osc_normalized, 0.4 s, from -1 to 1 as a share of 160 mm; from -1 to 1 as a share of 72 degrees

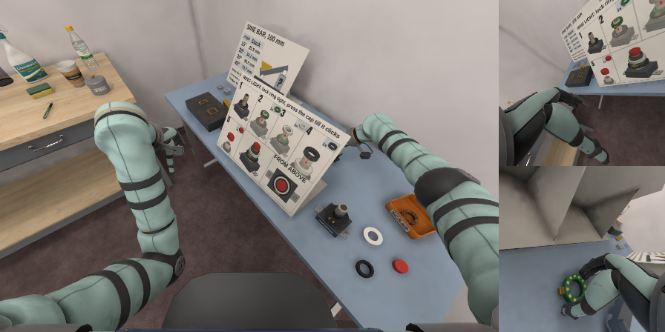R 585 -302 875, 0 0 -100, 44 90 0, 57, tips 12 4 105, 18 74 105, 3 74 105. L 432 193 1064, 0 0 -100, -100 0 0, 81, tips 13 10 103, 18 -89 104, 3 -90 105. Base. Head 0 50. Camera 91 -1 1462, 61 0 -79, 0 -100 0

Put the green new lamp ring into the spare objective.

[0.000, 0.000, 0.000, 0.000, 0.000, 0.000, -0.14, 0.000, 0.036, 0.000, 0.000, -0.045, 0.005, 0.000, -0.045, 0.000, 0.000, 0.000, 0.000, 0.000, 0.000, 0.000, -1.00, 0.000, 0.000, 0.000, 0.000, 0.000, 0.000, 0.000, 0.000, 0.000, 0.000, 0.000, 0.000, 0.000, 0.000]
